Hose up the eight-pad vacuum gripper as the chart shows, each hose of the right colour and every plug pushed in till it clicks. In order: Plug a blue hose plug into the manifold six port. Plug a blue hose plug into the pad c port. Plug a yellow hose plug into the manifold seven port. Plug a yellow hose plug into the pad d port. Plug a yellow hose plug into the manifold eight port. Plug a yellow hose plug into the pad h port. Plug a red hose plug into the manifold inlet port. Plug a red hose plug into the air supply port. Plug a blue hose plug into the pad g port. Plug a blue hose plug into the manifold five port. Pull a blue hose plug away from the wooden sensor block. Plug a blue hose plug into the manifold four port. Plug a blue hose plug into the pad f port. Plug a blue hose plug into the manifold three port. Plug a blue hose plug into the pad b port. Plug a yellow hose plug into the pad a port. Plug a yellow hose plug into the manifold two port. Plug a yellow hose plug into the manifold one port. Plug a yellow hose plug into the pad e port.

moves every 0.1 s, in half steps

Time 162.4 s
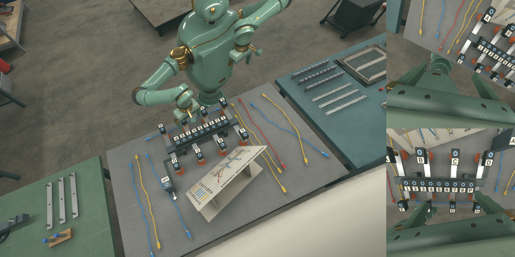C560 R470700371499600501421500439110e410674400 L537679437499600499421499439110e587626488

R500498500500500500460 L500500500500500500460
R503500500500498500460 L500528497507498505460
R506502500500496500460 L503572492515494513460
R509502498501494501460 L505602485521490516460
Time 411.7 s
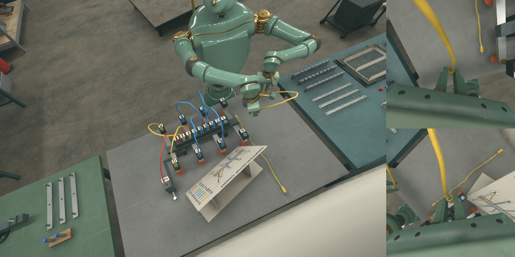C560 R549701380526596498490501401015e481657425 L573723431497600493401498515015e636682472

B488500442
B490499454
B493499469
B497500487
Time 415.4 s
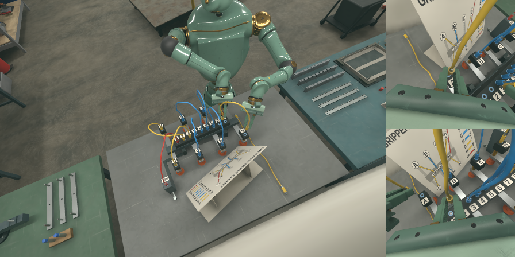C560 R511719386496573431400501507015e454639442 L544722371472571436408499539015e608705454

R481556515493514501500e496564471 L496534498496500501500
R490542507e492548480 L499524501
R497530503 L497516503
R499516501 L500510503
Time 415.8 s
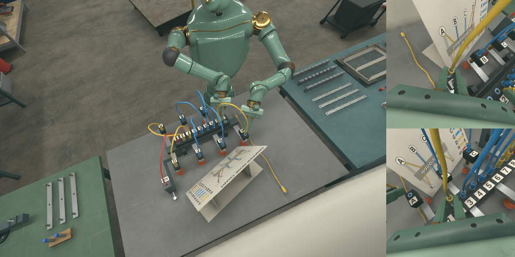C560 R508729388491570429401501513015e454649437 L543728371472570434408500539015e607708456

R499510501e492520494 L500506503
L499502501
hold
hold
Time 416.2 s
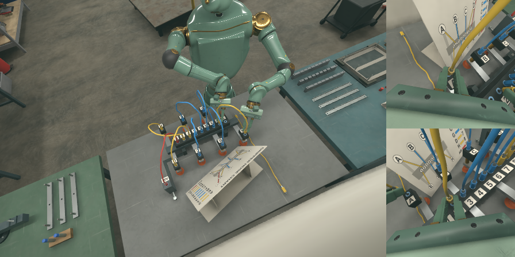C560 R508730388491570430401501513015e453652436 L543729371472570434408500539015e607709456

hold
hold
hold
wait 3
R498502504 L501502499
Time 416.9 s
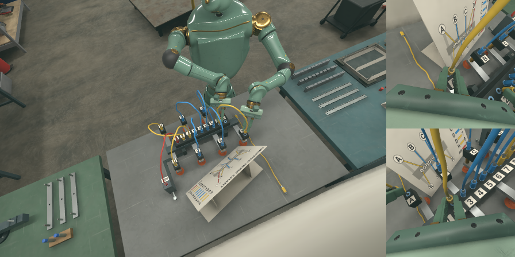C560 R508730388491570430401500513015e453652436 L543729371472570434408500539015e607709456

R497504506 L503506494
R498506504 L502508496
R500506500 L500508500
R500508500 L499510501
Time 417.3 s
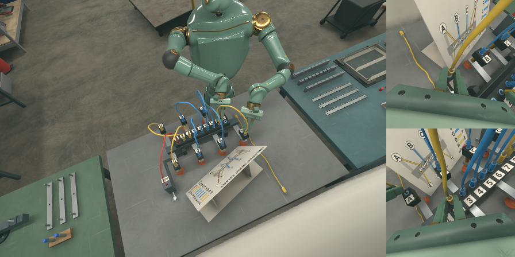C560 R508732388491570430401500513015e453653436 L543731370472570434408500539015e607709456

R499508501 L499510501
R499506501
hold
hold
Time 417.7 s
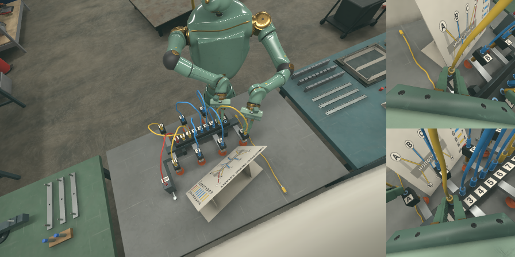C560 R508733388491570429401501513015e453653436 L543732371472570434408500539015e607710457

R500510503 L499510499
R500518503e496522496 L499518499
R500524503e493530493 L499522499
R500524503e493534493 L500524500
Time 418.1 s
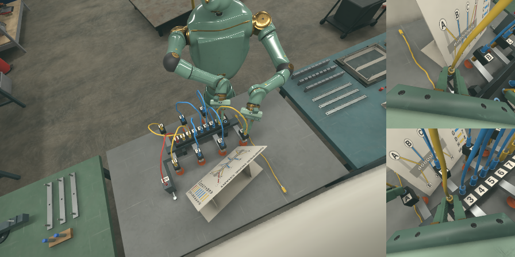C560 R508735389491569428401500513015e452657435 L543734371472569433408500539015e607711457

R500522503 L500524500
L500516500
R500506503 L500508500
R500500503 L499500499
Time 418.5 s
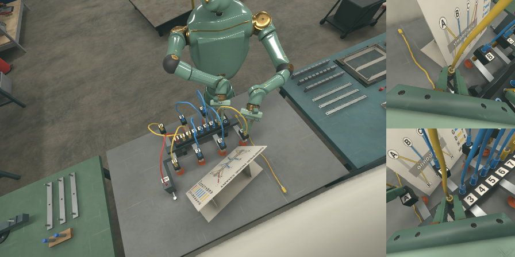C560 R508735388491569429401501513015e452659435 L543734371472569434408500539015e607711458

R501498504
L500498500
R501498504
hold
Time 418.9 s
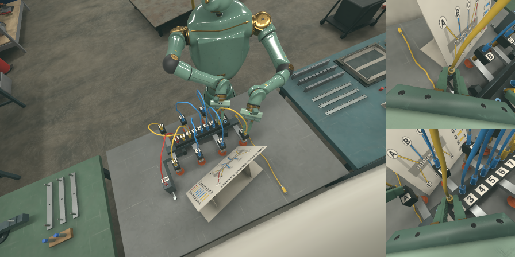C560 R508735388491570429401500513015e451658435 L543734371472570435408500539015e607711457

R501498504501500499515 L500498500500500500515
hold
hold
L499500501
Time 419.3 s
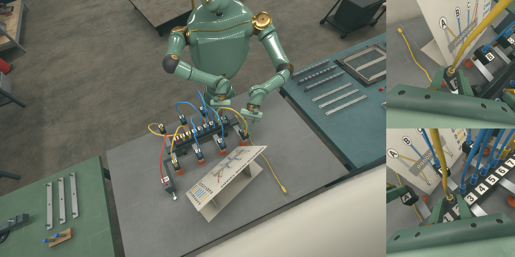C560 R508735389492570430401501513030e451658435 L543734371472570435408500539030e607711457

R500498503 L501496507
R502490511 L511472533503498500500
R506480522 L523450560504494499500
R507474526 L523462560513486496500
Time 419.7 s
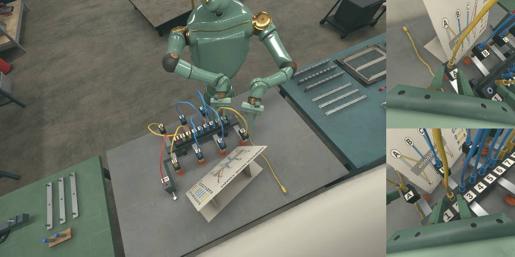C560 R509732392492570430401501513030e451656435 L546728379474572435407499536030e611709459

R506474527 L519490545522478494500
R503476524501498501500 L513510529524474491500
R503476524503496500500 L509518522526474493500
R503476521506494500500 L508524520527474494500
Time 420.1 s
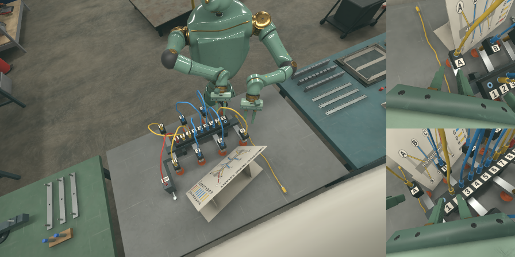C560 R510727397493571430401501510030e451652437 L549730385489584446402498518030e609706456

R503478519506492500500 L506526519526472495500
R504484513506490500500 L503528519526472498500
R505488509507490499500 L503528519526474498500
R504492507507490499500 L502526520525474501500
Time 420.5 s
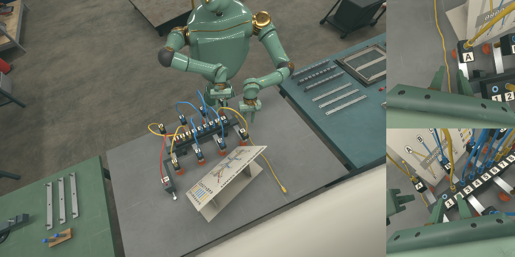C560 R511724400498575434400501503030e448649438 L550736389500593462400498497030e604704453

R504492507507490499500 L503524521525474501500
R504492504506490500500 L500526521524474502500
R504492504506490500500 L498528521525472504500
R504494504508490500500 L495528521524472505500
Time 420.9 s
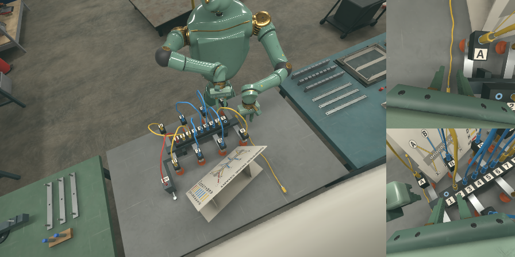C560 R512723401503578437400500496030e444649438 L549742394503598481403498476030e600702451

R504494504508490500500 L495526521522474507500
R504494504506490500500 L495524521524474508500
R505494506506490500500 L496522520525476510500
R504496504507490502500 L498518518525478512500
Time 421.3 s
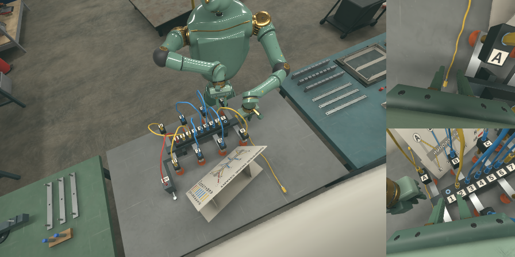C560 R513722402507581442401500488030e442649439 L548748398499600499409498458030e598702450

R503496503507490502500 L499514517526478514500
R503496503506490500500 L501508516526480514500
R501496504506490500500 L502502514526482517500
R501496504508490500500 L502498514528484518500
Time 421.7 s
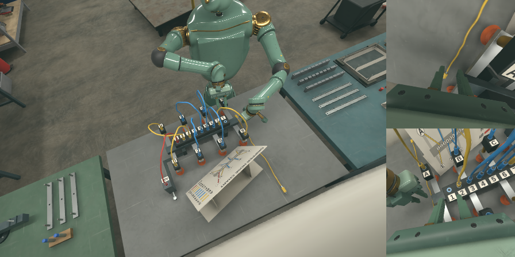C560 R513721402510584446402500481030e439650439 L549749401488598515416498446030e597702449

R504494504507492502500 L504494513528486518500
R504494504507490502500 L502490511527488521500
R504494504506490500500 L502486511527488521500
R504496504506490500500 L502484511527490521500
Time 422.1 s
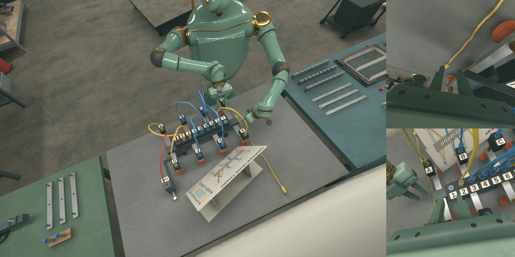C560 R514720403513586452403501474030e437650439 L549747403471590533422498437030e596701449

R503494503507490502500 L504486510526490522500
R503494503507490502500 L504490510526490522500
R504494504506490503500 L501498513525490521500
R503496506506492503500 L494516517518492516500
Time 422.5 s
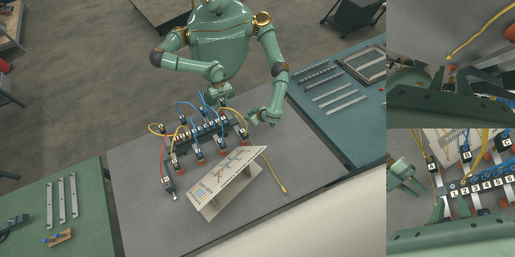C560 R515719404516589457406500466030e437650439 L550746406452574547428498430030e595700448

R501496504504494502500 L489532518511496512500
R501496504503496500500 L489532515505498506500
L494524511
L497512506
